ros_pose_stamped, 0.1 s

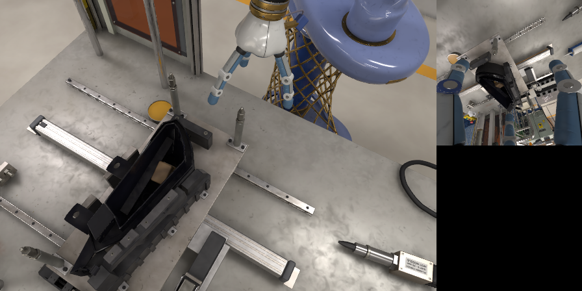R 325 -480 1168, 19 -16 -97, 96 -19 22, 142, tips 0 -82 147, 71 41 147, -71 41 147. Camera 696 -648 1669, -45 14 -88, 25 97 2
pose: {position: {x: 0.3254, y: -0.4803, z: 1.1682}, orientation: {x: 0.771, y: 0.624, z: 0.024, w: 0.124}}
gripper: {position: 0.1421}
thumb: {thumb_x: 0.0000, thumb_y: -0.0820, thumb_z: 0.1468}
index: {index_x: 0.0707, index_y: 0.0411, index_z: 0.1468}
middle: {middle_x: -0.0715, middle_y: 0.0414, middle_z: 0.1470}

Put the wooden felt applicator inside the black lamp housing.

finished: true
